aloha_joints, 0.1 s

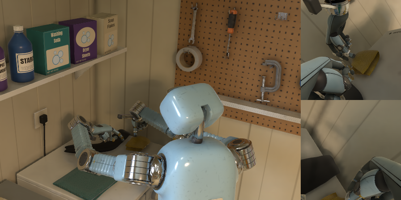R joints 84 3 -28 35 6 -74 57, 759 22 913, -9 4 -100, 94 -32 -9, 7, tips 17 68 126, 16 114 127, 7 69 82, -9 63 72, -21 60 63. L joints 61 34 -7 45 81 -74 -64, 704 174 892, 6 -9 -99, -50 86 -11, 0, tips 35 -119 86, 32 -167 127, 6 -62 69, -9 -59 62, -21 -57 57. Torso joints 341. Camera -929 479 1836, 88 -28 -39, -28 -96 5
[1.070, 0.601, -0.118, 0.793, 1.411, -1.300, -1.120, 0.00, 0.035, -0.119, 0.086, 0.032, -0.167, 0.127, 0.006, -0.062, 0.069, -0.009, -0.059, 0.062, -0.021, -0.057, 0.057, 1.468, 0.044, -0.494, 0.606, 0.100, -1.297, 0.988, 0.07, 0.017, 0.068, 0.126, 0.016, 0.114, 0.127, 0.007, 0.069, 0.082, -0.009, 0.063, 0.072, -0.021, 0.060, 0.063, 0.341]

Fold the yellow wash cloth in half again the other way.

[1.070, 0.601, -0.118, 0.793, 1.411, -1.300, -1.121, 0.00, 0.034, -0.119, 0.086, 0.032, -0.167, 0.127, 0.006, -0.062, 0.069, -0.010, -0.059, 0.063, -0.021, -0.058, 0.056, 1.478, 0.053, -0.485, 0.642, 0.106, -1.339, 0.977, 0.10, 0.016, 0.064, 0.127, 0.016, 0.114, 0.127, 0.007, 0.068, 0.081, -0.009, 0.063, 0.071, -0.020, 0.060, 0.063, 0.341]
